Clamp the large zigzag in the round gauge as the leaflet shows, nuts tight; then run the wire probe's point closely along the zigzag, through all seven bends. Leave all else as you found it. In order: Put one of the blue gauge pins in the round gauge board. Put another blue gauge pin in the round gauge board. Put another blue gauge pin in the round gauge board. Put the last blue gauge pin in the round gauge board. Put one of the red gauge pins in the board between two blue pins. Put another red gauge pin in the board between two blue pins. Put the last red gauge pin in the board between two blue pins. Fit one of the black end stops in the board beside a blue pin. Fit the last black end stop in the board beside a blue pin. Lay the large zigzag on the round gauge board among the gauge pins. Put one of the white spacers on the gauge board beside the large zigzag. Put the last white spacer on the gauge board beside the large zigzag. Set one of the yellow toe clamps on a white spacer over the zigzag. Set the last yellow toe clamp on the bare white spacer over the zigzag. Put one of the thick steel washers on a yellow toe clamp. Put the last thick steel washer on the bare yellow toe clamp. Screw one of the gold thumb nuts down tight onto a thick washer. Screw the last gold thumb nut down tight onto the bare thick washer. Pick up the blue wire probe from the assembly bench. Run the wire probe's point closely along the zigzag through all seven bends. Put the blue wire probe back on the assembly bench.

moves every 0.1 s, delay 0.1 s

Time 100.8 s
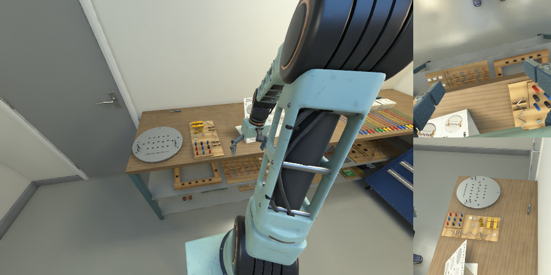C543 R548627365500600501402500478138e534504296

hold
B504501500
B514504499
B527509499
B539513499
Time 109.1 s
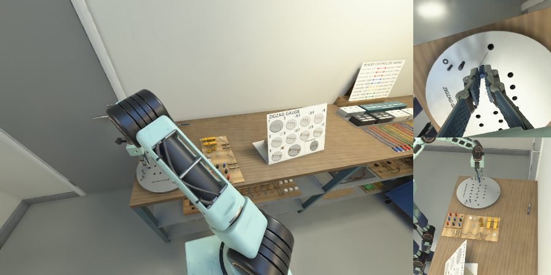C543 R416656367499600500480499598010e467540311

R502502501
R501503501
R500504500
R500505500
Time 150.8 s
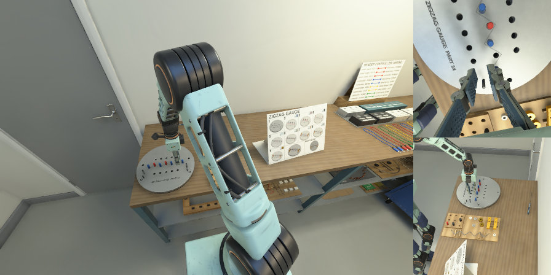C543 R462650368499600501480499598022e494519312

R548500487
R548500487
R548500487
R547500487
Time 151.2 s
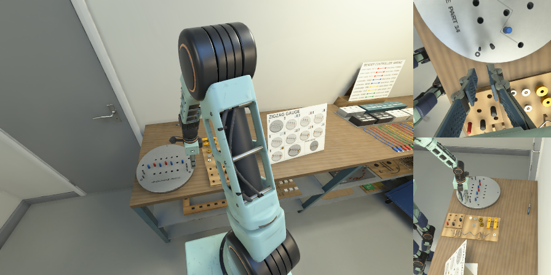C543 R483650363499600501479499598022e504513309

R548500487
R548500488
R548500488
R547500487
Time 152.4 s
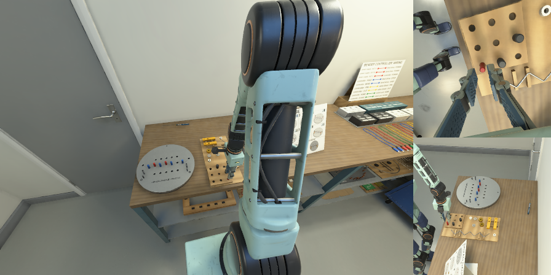C543 R527653352500600500479499598022e524508306

R500507501
R500514501
R500516500
R500514500
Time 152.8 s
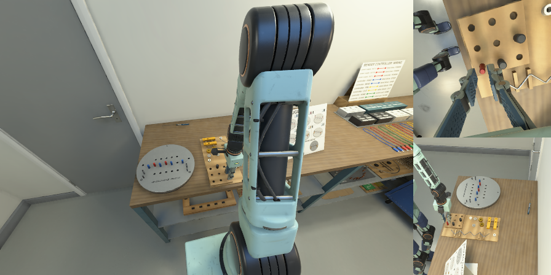C543 R527656352500600500479500598022e523510308

hold
R500502500
hold
R500500500500500500478
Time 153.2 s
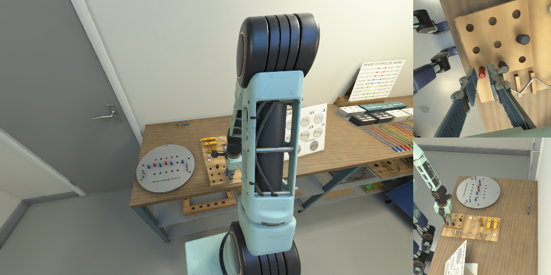C543 R527660352500600500479499598022e523512312

hold
hold
hold
hold
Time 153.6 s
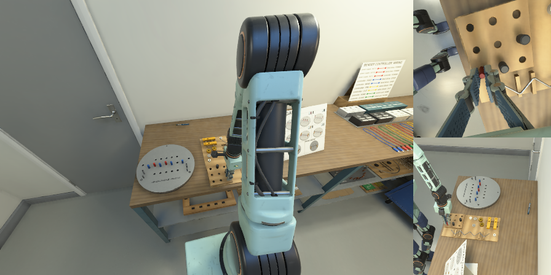C543 R527660352500600500479499598011e523512312

hold
R500496500
R500489500
R499480500
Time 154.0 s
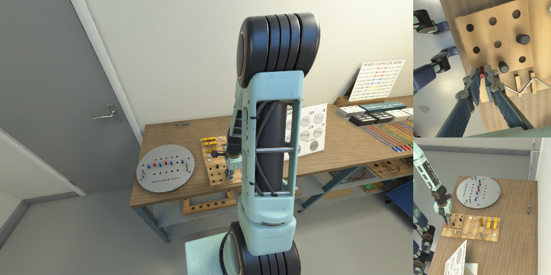C543 R527659352500600501479499598010e523511311

R497471500
R489469504
R478476508
R467485513
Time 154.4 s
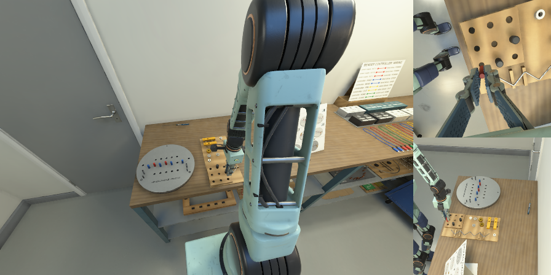C543 R525648353500600501479499598010e523506301

R458493516
R454499517
R453501517
R452500517
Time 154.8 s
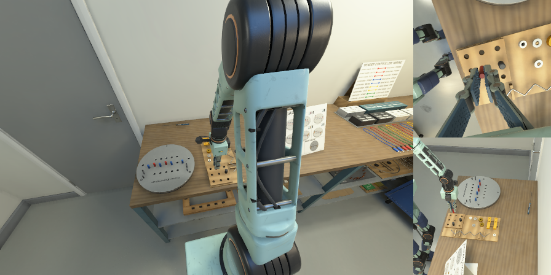C543 R508644358501600500479500598010e516507302

R453500517
R453500518
R453500518
R453500517e483513513
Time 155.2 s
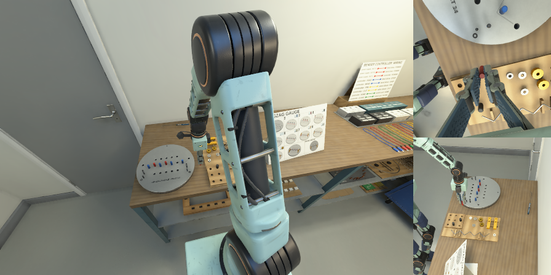C543 R487644366500600500479500598010e507512307

R453500517
R455502517
R457505516
R464513513
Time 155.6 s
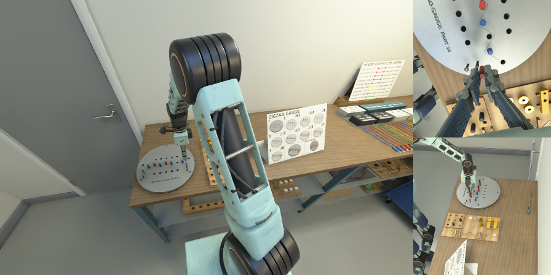C543 R467644373500600500480500598010e497518313

R476523509
R487526505
R495521502
R499512500
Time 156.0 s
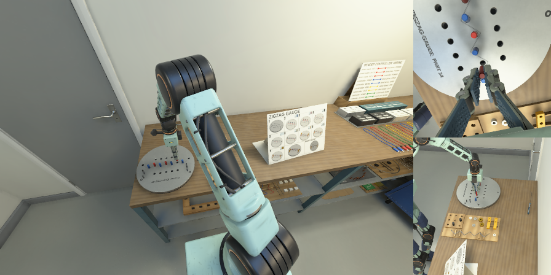C543 R455652377500600499480501598010e490527319

R501505499
hold
hold
hold
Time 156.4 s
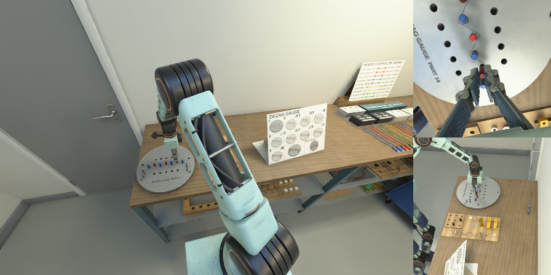C543 R455655377499600500480500598010e489528320

R500501500
R500503500
R500505500
R500506500
R500506500
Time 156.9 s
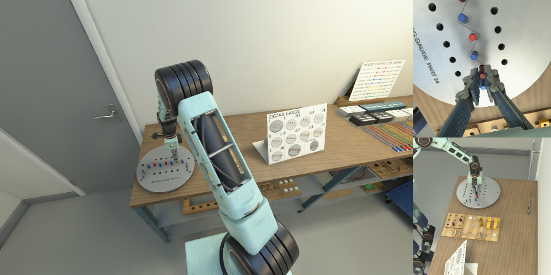C543 R455657377499600500480500598010e488529320

R500505500
R500505500
R500505500
R500504500500500500512
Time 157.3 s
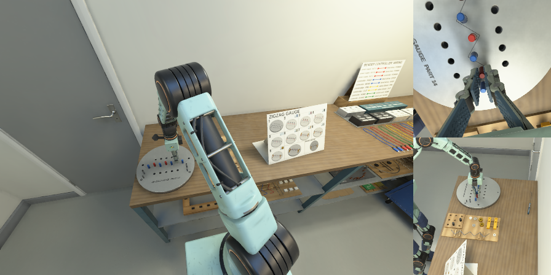C543 R455659377499600500480500598010e488530321

R500502500
R500501500
hold
hold
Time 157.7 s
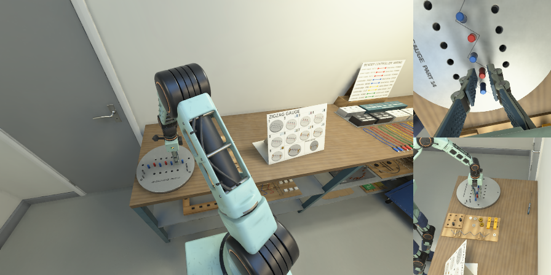C543 R455660377499600500480500598022e488531322

hold
R500491500
R501482500
R508476498
R517476497500500500504
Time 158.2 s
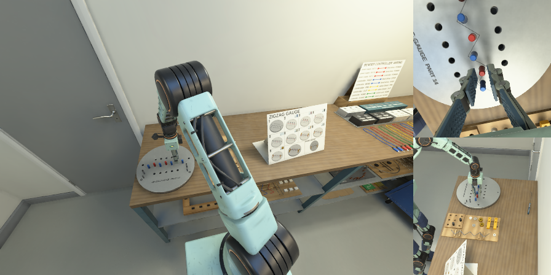C543 R455656377499600500480500598022e489529320

R531484496
R543494494
R549499493
R550500493
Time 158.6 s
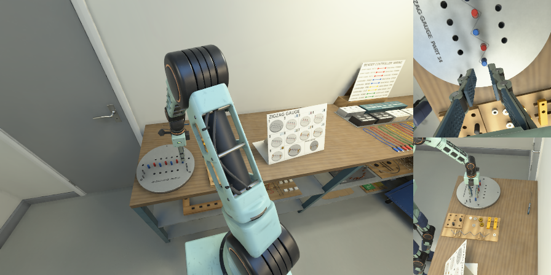C543 R467650375499600501479499598026e496521316

R549500492
R550500492
R550500493
R549501493
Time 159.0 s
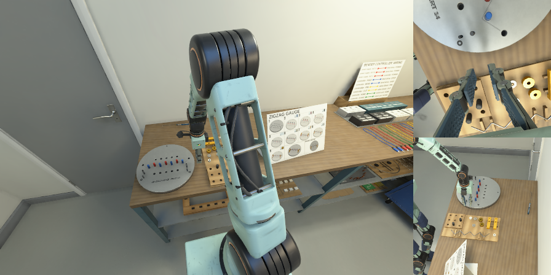C543 R493650372499600501479499598026e510515314

R546503493
R541505493
R527508496
R513511498
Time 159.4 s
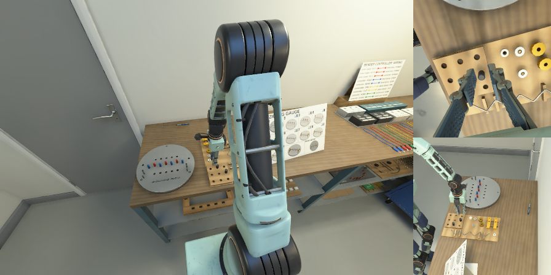C543 R510651370499600501479499598026e516513313

R504508500
hold
hold
hold
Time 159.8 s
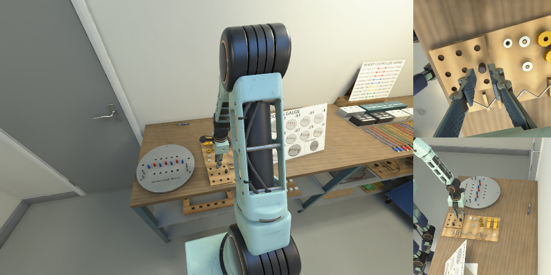C543 R514654369499600500479499598026e517514315

R500507500
R500514500
R500516500
R500513500
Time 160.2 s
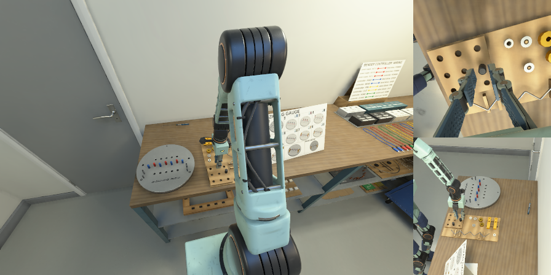C543 R514658369500600500479500598026e516517319

R500507500
hold
hold
R500500500500500500474
hold
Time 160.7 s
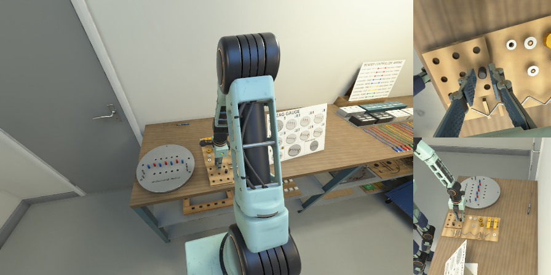C543 R514660369499600500479499598026e516518320

hold
hold
hold
hold
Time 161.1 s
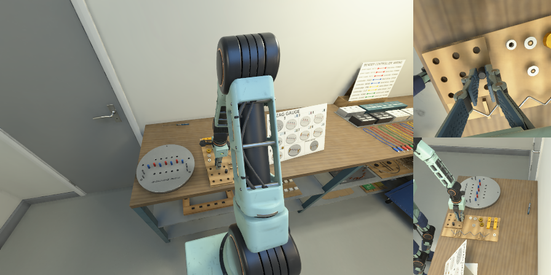C543 R514660369499600500479499598015e516518320

R500499500
R500492500
R499483500
R496473499e504487482
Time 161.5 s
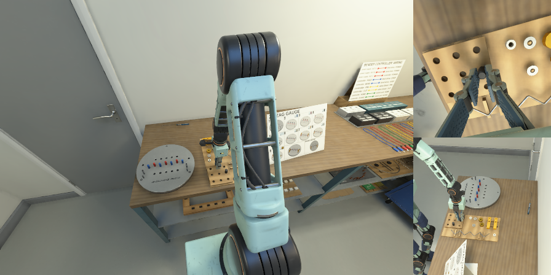C543 R514659369499600501479499598014e517517319

R491467500
R479472501
R465482502
R454492502
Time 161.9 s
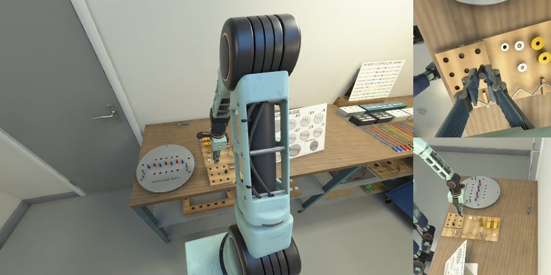C543 R509646370499600501479499598014e516512311

R449498502
R447501502
R447501502
R447500502
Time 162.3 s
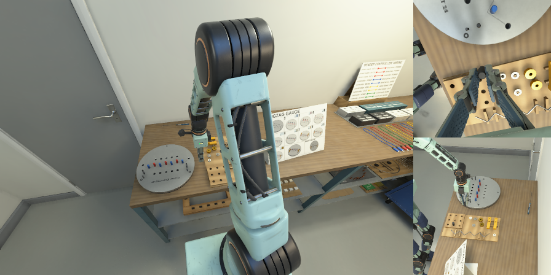C543 R484644370500600500479500598014e504514310

R448500502
R446500502
R446500502
R447500502
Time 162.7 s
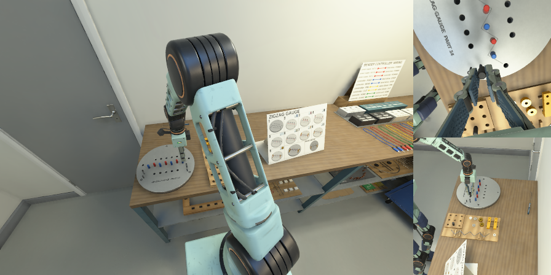C543 R464644370500600500479500598014e496518311

R448500502
R447500502
R447501502
R446501502
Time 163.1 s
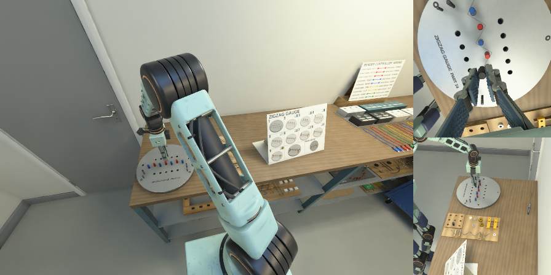C543 R440644371500600500480500598014e485525313

R446500502
R448502502
R452506502
R464517502
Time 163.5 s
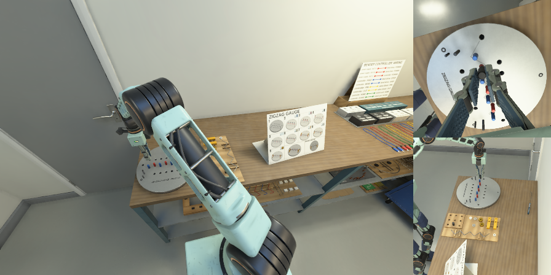C543 R417644371500600499480501598014e472537315

R477526501
R489526501
R497519501
R500509500
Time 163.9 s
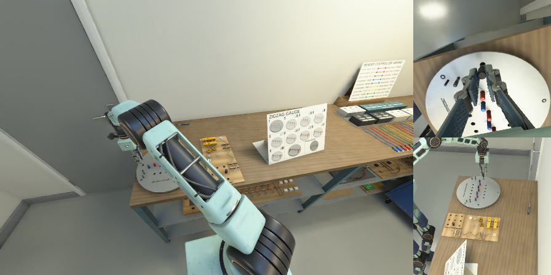C543 R406654372500600499480501598014e465549317

hold
hold
R500500500
hold
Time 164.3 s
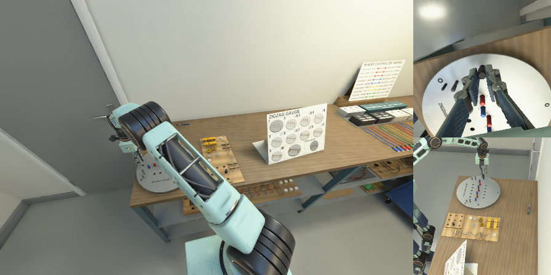C543 R405656372499600500480500598014e465550317

R500501501e503500503
R501502501
R501503501
R500504500
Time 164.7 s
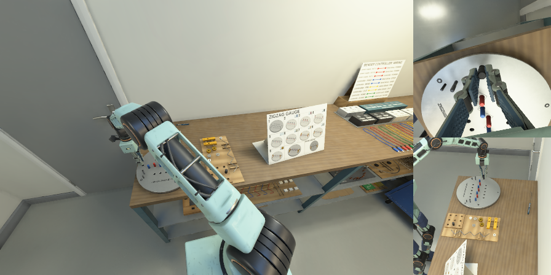C543 R406657372499600500480500598014e465551318

R500505500
R500505500
R500505500
R500505500
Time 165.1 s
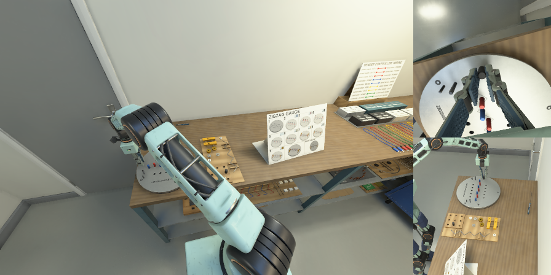C543 R406659372499600500480500598014e465552319

R500506500
R500505500500500500511
R500503500
hold
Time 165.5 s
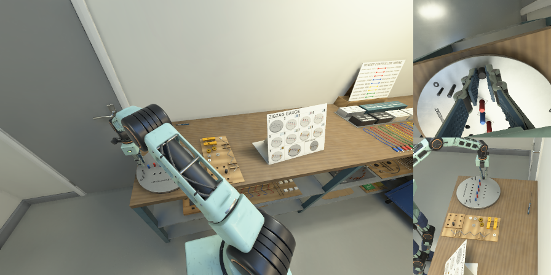C543 R406661372499600500480500598019e464553319

hold
hold
hold
R500491500
R501481500
